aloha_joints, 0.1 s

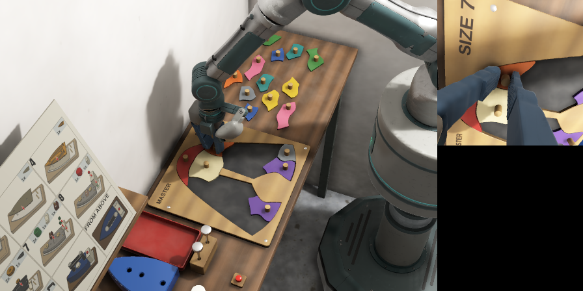R joints -26 48 94 2 41 -64, 547 257 24, -7 0 -100, -100 4 7, 18. Torso joints 173. Camera 76 1197 1336, 28 -56 -78, -92 -39 -5
[-0.450, 0.829, 1.646, 0.037, 0.724, -1.110, 0.20, 0.173]

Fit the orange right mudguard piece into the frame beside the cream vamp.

[-0.453, 0.823, 1.650, 0.036, 0.726, -1.107, 0.31, 0.173]
